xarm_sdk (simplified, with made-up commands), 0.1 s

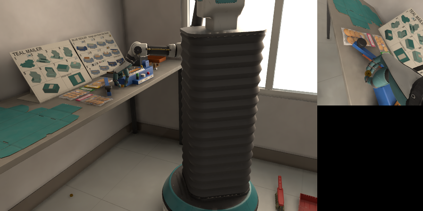R 462 -229 820, 0 0 -100, 99 13 0, 15, tips 16 31 124, 23 63 125, 6 60 125, -10 40 61, -21 40 55. Base. Camera 395 1231 1277, -9 -92 -38, -99 11 -5
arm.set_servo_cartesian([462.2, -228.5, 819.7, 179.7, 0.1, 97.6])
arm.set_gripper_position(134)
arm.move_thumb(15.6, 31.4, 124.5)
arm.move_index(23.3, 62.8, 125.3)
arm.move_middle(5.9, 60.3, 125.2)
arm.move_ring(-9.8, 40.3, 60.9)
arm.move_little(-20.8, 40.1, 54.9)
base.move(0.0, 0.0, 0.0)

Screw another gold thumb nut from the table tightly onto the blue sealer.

arm.set_servo_cartesian([461.4, -229.4, 832.3, 179.8, 0.1, 97.6])
arm.set_gripper_position(3)
arm.move_thumb(15.6, 40.4, 122.5)
arm.move_index(22.9, 58.1, 124.3)
arm.move_middle(6.0, 54.8, 123.4)
arm.move_ring(-9.8, 40.3, 58.4)
arm.move_little(-20.8, 40.1, 52.9)
